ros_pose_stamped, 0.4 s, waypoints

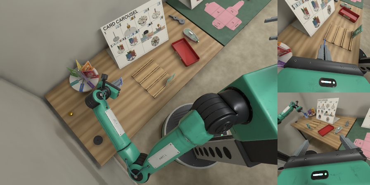R 400 -343 1037, 35 87 -35, 92 -39 -5, 110. L 414 525 920, 51 -58 -64, -76 -65 -1, 2. Base. Camera 44 526 1767, 31 -10 -95, -32 -95 0
right_pose: {position: {x: 0.4001, y: -0.3427, z: 1.0370}, orientation: {x: -0.692, y: -0.443, z: -0.463, w: 0.333}}
right_gripper: {position: 0.1100}
left_pose: {position: {x: 0.4143, y: 0.5252, z: 0.9204}, orientation: {x: 0.822, y: -0.377, z: 0.389, w: 0.175}}
left_gripper: {position: 0.0022}
base: {forward: 0.0000, left: 0.0000, turn_left: 0.000}

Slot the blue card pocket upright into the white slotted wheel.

right_pose: {position: {x: 0.4000, y: -0.3425, z: 1.0371}, orientation: {x: -0.692, y: -0.443, z: -0.463, w: 0.333}}
left_pose: {position: {x: 0.4049, y: 0.6702, z: 0.9300}, orientation: {x: 0.860, y: -0.280, z: 0.406, w: 0.131}}
left_gripper: {position: 0.0000}
